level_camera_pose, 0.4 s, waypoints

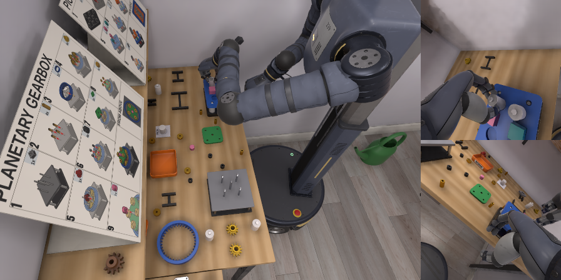R 204 838 763, 0 100 0, -97 0 -25, 40, tips 15 19 124, 24 74 125, 6 74 125, -10 40 66, -22 40 59. L 29 805 870, 10 99 -4, 81 -10 -58, 19, tips 15 -28 124, 24 -63 125, 6 -62 125, -10 -43 56, -22 -42 51. Base. Camera 1710, 2 83 56, 100 -3 0
R551709441500600500403500475040t500500500i500500500m500500500r500500500l500500500 L507701467510599496581490442019t500500500i500500500m500500500r500500500l500500500 B500500500

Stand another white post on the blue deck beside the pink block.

L508702467500600501581500442004t502483495i499509497m500508497l501501501
